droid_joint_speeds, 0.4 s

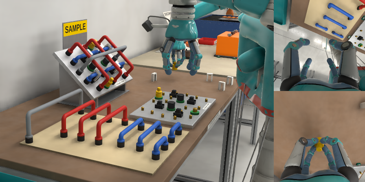R joints 40 113 -61 107 106 -64 -98, 314 -578 74, 0 0 -100, -24 97 0, 17, tips 0 -13 122, 12 0 122, 0 18 123, -19 0 123. L joints 99 80 -73 112 -67 96 10, 398 299 253, 0 -1 -100, 71 -71 0, 70, tips 0 42 123, 41 0 123, 0 -42 123, -41 0 123. Torso joints 435. Base. Camera 520 1317 477, -1 -96 -27, -100 0 3

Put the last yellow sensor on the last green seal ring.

[0.08, 0.05, 0.18, 0.48, -0.10, -0.10, 0.51, 0.98, 0.000, 0.000, 0.000, 0.003, 0.003, 0.003, -0.003, -0.001, -0.001, 0.001, 0.003, -0.001, 0.00, 0.00, 0.00, 0.00, 0.00, 0.00, 0.00, 0.45, 0.000, 0.000, 0.000, 0.000, 0.000, 0.000, 0.000, 0.000, 0.000, 0.000, 0.000, 0.000, 0.000, 0.000, 0.000, 0.000]
